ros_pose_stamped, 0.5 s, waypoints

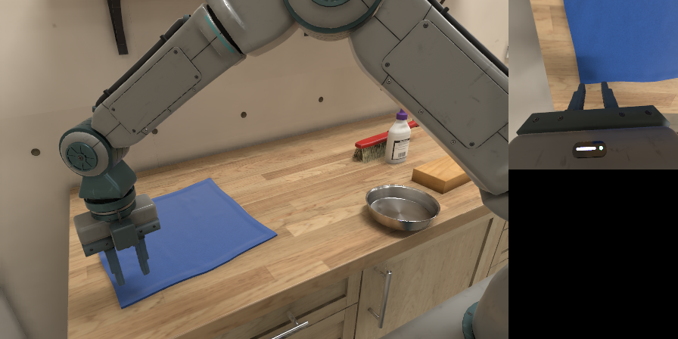R 437 438 57, 0 0 -100, 13 -99 0, 30. Camera -39 426 442, 81 -38 -44, -44 -90 -5
pose: {position: {x: 0.4370, y: 0.4383, z: 0.0573}, orientation: {x: 0.998, y: 0.064, z: -0.002, w: 0.002}}
gripper: {position: 0.0297}

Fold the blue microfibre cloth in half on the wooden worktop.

pose: {position: {x: 0.4376, y: 0.4430, z: 0.0253}, orientation: {x: 0.999, y: 0.054, z: -0.003, w: 0.000}}
